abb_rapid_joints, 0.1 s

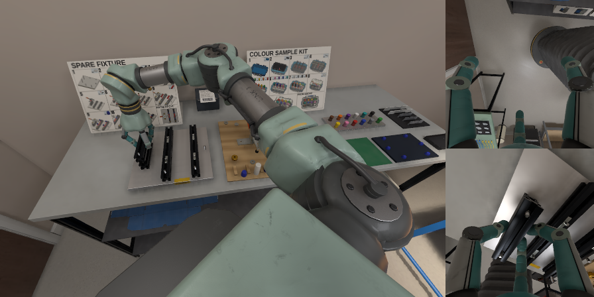R joints 96 22 -106 72 -104 90 -34, 599 -129 84, 0 7 -100, -57 -82 -6, 27, tips 0 -29 147, 15 11 143, -11 11 144. L joints -3 127 24 125 -79 100 -79, 307 334 323, 0 0 -100, 0 -100 0, 142, tips 0 82 147, 71 -41 147, -71 -41 147. Torso joints 379. Base. Head -43 49. Camera 83 -52 551, 48 -45 -75, -68 -74 0
T_ROB_R: MoveAbsJ [96.0,22.5,-106.0,72.2,-104.4,89.8,-34.1], vmax, fine, tool0;
T_ROB_R: g_MoveTo 26.6;
T_ROB_R: Set_thumb [0.0,-29.2,147.0];
T_ROB_R: Set_index [15.3,10.9,143.2];
T_ROB_R: Set_middle [-11.3,11.2,143.9];
T_ROB_L: MoveAbsJ [-2.5,127.4,23.8,124.8,-79.4,100.1,-79.4], vmax, fine, tool0;
T_ROB_L: g_MoveTo 142.1;
T_ROB_L: Set_thumb [0.0,82.0,146.6];
T_ROB_L: Set_index [71.1,-41.0,146.5];
T_ROB_L: Set_middle [-71.1,-41.0,146.5];
Set_torso [379.4];
Set_base [0.0,0.0,0.0];
Set_head [-42.6,48.8];

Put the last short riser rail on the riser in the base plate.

T_ROB_R: MoveAbsJ [94.4,22.4,-106.1,72.0,-105.0,88.2,-33.3], vmax, fine, tool0;
T_ROB_R: g_MoveTo 11.2;
T_ROB_R: Set_thumb [0.0,-10.1,139.1];
T_ROB_R: Set_index [16.8,1.2,142.1];
T_ROB_R: Set_middle [-12.2,-1.8,141.0];
T_ROB_L: MoveAbsJ [-2.5,127.3,23.8,124.8,-79.4,100.1,-79.4], vmax, fine, tool0;
Set_base [0.0,0.1,0.0];
